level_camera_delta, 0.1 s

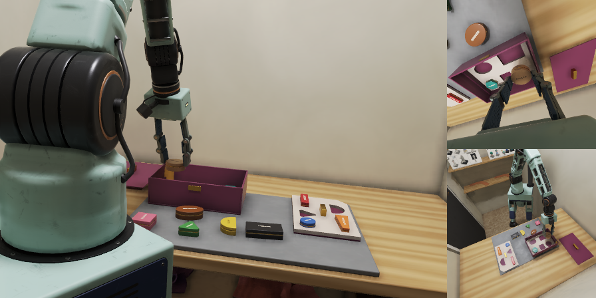R -107 270 998, 11 94 32, -95 1 30, 50. Camera 397, 2 24 97, 100 -7 0

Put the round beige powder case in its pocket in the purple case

R511523533501488500490
